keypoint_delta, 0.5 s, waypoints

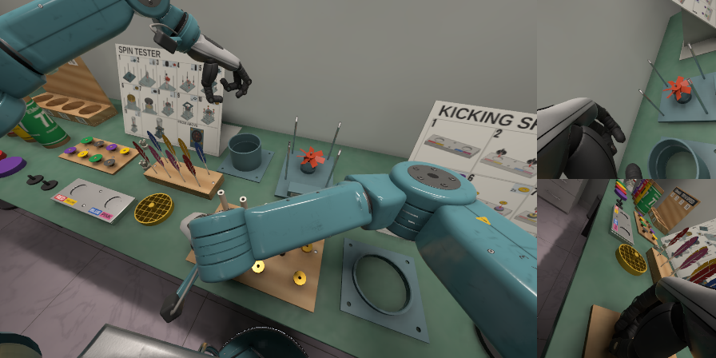R -136 401 148, 0 100 0, -69 0 72, 9, tips 16 34 124, 21 58 125, 4 59 125. L -97 212 440, 0 100 0, -86 0 -51, 19, tips 17 -23 106, 17 -71 107, 6 -44 74. Base. Head 12 49. Camera 424, 0 76 65, 100 0 0

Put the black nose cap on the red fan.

R500495500493500507506500493t500510497i499493498m500494498 L500500500496500498504500502t500500500i500500500m500500500 B500500500
